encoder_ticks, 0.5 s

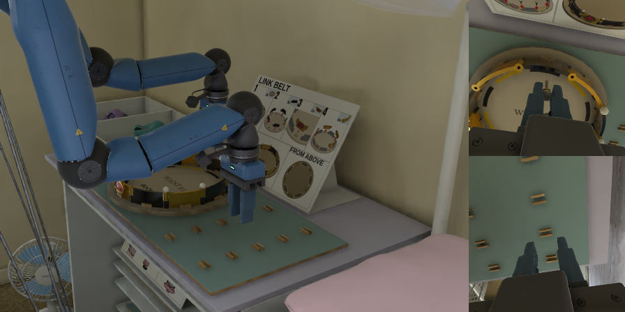R joints 11 2 107 0 -109 -11, 437 -286 112, 0 0 -100, 0 -100 0, 30. L joints -11 35 61 0 -96 11, 625 107 120, 0 1 -100, 0 -100 -1, 13. Torso joints 723. Base. Camera -214 -1191 648, 54 77 -34, 82 -57 2
2175,2074,3263,2048,806,1923,30,1919,2443,2739,2044,961,2177,13,723,0,0,2048

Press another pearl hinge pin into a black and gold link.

2175,2074,3264,2049,806,1923,30,1875,2485,2655,2047,1004,2221,0,723,0,0,2048
